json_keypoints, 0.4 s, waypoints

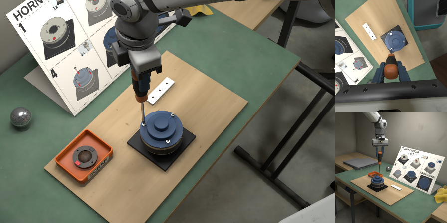R 523 288 255, -1 0 -100, -100 3 1, 29. Camera 0 494 1014, 48 -24 -84, -45 -89 1
{"arm": {"points": [523.6, 288.3, 374.8, 547.4, 287.5, 254.7, 498.5, 289.0, 255.0]}}

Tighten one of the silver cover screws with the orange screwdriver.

{"arm": {"points": [521.9, 287.9, 372.7, 528.1, 295.9, 252.7, 516.0, 280.0, 252.7]}}
